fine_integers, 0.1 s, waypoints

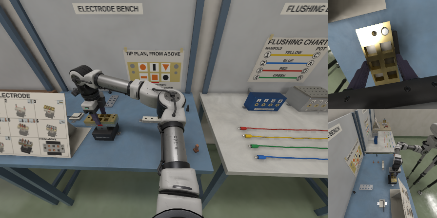R 607 451 123, 0 1 -100, 97 24 0, 58. Base. Camera 253 23 545, 75 21 -63, 27 -96 0
60656,45075,12284,-19308,-24770,-103,5774,0,0,0

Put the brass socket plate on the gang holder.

60651,45054,12312,-19436,-24694,12,7173,1,0,0
